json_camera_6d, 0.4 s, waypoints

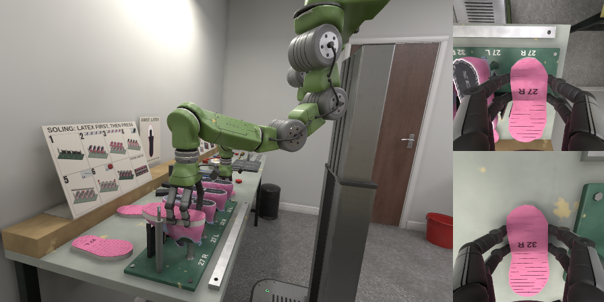R -11 210 1066, -5 98 18, -23 17 -96, 59, tips 19 -39 146, 18 36 146, -18 39 146, -18 -38 146. L -108 172 566, -4 98 18, -26 17 -95, 53, tips 18 35 146, 18 -34 146, -18 -34 146, -18 37 146. Base. Camera 1219, 5 -98 -18
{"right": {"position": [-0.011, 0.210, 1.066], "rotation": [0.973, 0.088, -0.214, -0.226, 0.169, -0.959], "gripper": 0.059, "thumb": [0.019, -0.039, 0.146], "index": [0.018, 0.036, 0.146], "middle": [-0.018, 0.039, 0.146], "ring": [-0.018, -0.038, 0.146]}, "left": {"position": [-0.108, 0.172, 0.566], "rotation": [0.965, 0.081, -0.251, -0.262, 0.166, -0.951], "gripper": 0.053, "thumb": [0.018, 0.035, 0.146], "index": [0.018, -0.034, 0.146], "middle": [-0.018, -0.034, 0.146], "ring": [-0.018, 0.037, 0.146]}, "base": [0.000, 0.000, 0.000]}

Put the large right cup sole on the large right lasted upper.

{"right": {"position": [-0.008, 0.158, 1.053], "rotation": [0.973, 0.089, -0.214, -0.226, 0.168, -0.959], "gripper": 0.044, "thumb": [0.019, -0.025, 0.145], "index": [0.018, 0.015, 0.142], "middle": [-0.018, 0.020, 0.143], "ring": [-0.018, -0.018, 0.142]}, "left": {"position": [-0.108, 0.173, 0.566], "rotation": [0.965, 0.081, -0.251, -0.261, 0.166, -0.951], "gripper": 0.056, "thumb": [0.018, 0.036, 0.146], "index": [0.018, -0.035, 0.146], "middle": [-0.018, -0.035, 0.146], "ring": [-0.018, 0.039, 0.146]}, "base": [0.000, 0.000, 0.000]}
